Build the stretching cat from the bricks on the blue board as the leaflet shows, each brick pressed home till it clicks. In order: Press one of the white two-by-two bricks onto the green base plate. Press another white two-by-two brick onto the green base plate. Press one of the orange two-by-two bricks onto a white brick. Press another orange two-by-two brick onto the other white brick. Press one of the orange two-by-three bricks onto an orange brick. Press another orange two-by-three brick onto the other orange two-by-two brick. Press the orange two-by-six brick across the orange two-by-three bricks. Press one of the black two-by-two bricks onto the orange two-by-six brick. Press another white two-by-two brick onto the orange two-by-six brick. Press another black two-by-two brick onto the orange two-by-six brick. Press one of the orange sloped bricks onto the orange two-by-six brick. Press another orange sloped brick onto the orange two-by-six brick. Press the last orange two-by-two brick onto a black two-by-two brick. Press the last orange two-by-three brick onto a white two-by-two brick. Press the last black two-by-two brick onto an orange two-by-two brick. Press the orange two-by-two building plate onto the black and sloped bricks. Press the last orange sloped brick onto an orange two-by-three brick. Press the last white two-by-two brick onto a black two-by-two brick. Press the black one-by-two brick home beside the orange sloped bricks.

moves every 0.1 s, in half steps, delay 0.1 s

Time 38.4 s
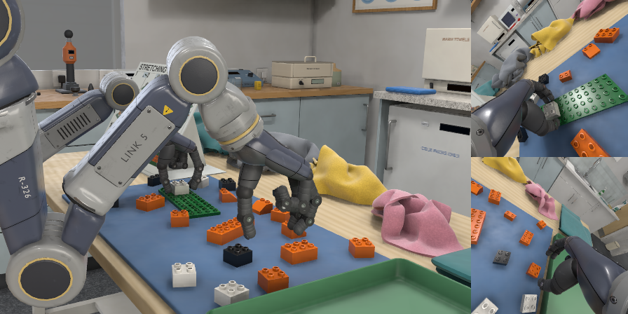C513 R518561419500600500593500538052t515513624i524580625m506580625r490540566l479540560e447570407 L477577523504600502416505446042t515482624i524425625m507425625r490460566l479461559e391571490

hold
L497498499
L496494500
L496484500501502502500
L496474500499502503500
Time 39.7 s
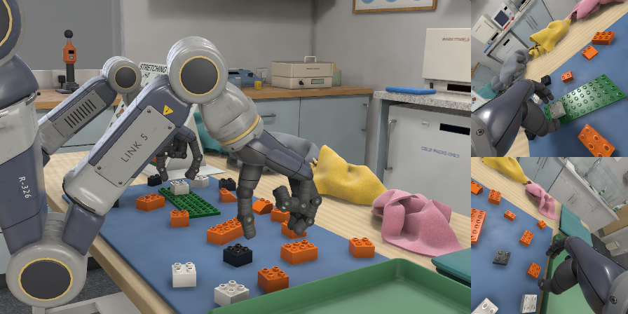C513 R518561419500600500593500538052t515513624i524580625m506580625r490540566l479540560e447570407 L475571524499600500414499450042t515482624i524425625m506425625r490460566l479461560e397570494

hold
L501498502499510498500t500495500i500505500m500505500
L503496503498518496500
L503496501499512498500i500505500m500506500
L500498500t500496500i500505500m500505500
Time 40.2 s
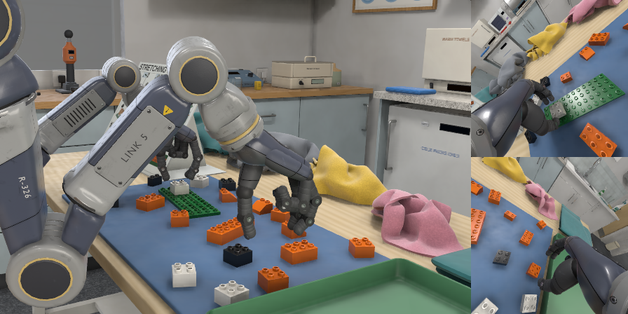C513 R518561419500600500593500538052t515513624i524580625m506580625r490540566l479540560e447570407 L476571524500600500410500456035t515479624i524428625m506429626r490460566l479461560e397570494

Li500505500m500506500
Lt500497500i500505500m500506500
Lt500496500i500505500m500506500
Lt500496500i500505500m500506500
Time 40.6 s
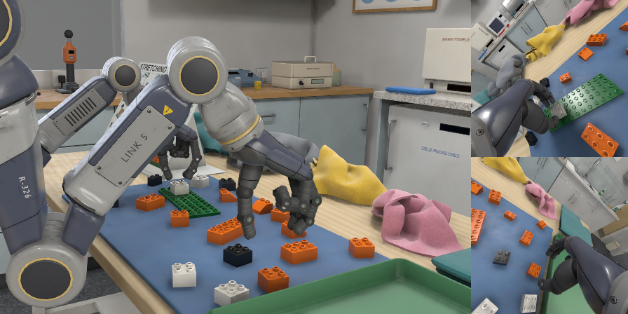C513 R518561419500600500593500538052t515513624i524580625m506580625r490540566l479540560e447570407 L476571524500600500410500457025t515475624i524434625m506436626r490460566l479461560e397570495

Lt500496500i500506500m500506500
Lt500496500i500506500m500506500
L497500499t500496500i500506500m500506500
L497506499t500496500i500506500m500506500
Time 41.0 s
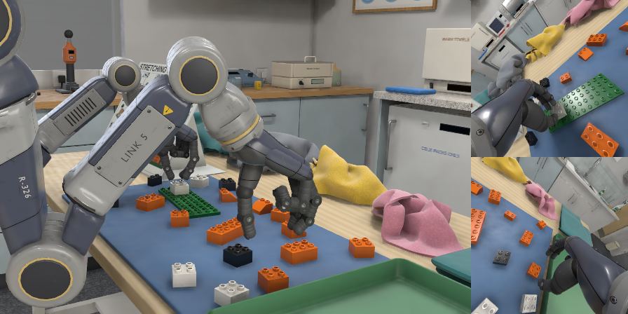C513 R518561419500600500593500538052t515513624i524580625m506580625r490540566l479540560e447570407 L476571524500600500410500457013t515470624i524442626m506443626r490460566l479461560e397570495

L499510498t500496500i500506499
L499512498t500495500
L497514499t500495500i499503500
L497516499t500495500
